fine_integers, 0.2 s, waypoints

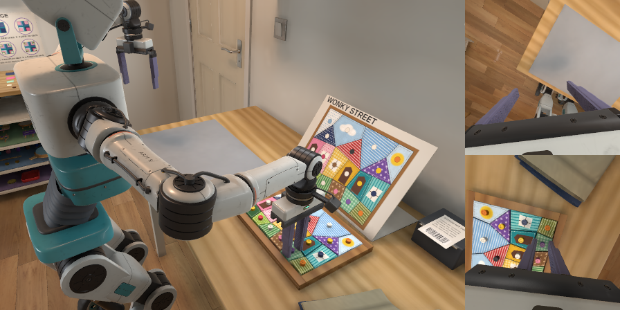R 374 -526 818, 0 0 -100, -100 4 0, 30. L 332 280 1045, 0 0 -100, 50 -87 0, 128. Base. Camera -94 -908 1451, 50 69 -52, 81 -59 0
37448,-52619,81819,21794,-22577,-3,2960,33213,27966,104490,-30309,-8150,-51,12800,0,0,0

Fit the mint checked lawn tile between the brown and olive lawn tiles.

37528,-52678,82519,21795,-22581,3,2960,33211,27970,104491,-30309,-8150,-52,12800,-1,1,1
